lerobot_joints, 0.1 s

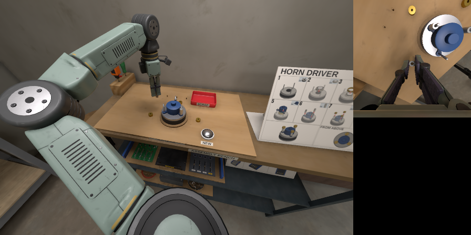R joints -61 114 77 87 66 104 34, 726 112 129, -1 0 -100, -91 -42 1, 13. Torso joints 555. Base. Camera 238 1 437, 71 1 -70, 2 -100 0
{"j1.pos": -60.5, "j2.pos": 113.8, "j3.pos": 76.6, "j4.pos": 86.5, "j5.pos": 66.1, "j6.pos": 104.0, "j7.pos": 33.6, "grip.pos": 11, "t1.pos": 554.5, "forward.pos": 0.0, "left.pos": 0.0, "turn_left.pos": 0.0}

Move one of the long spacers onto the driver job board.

{"j1.pos": -60.9, "j2.pos": 112.3, "j3.pos": 80.8, "j4.pos": 88.0, "j5.pos": 67.8, "j6.pos": 99.2, "j7.pos": 19.6, "grip.pos": 7, "t1.pos": 554.5, "forward.pos": 0.0, "left.pos": -0.1, "turn_left.pos": 0.0}
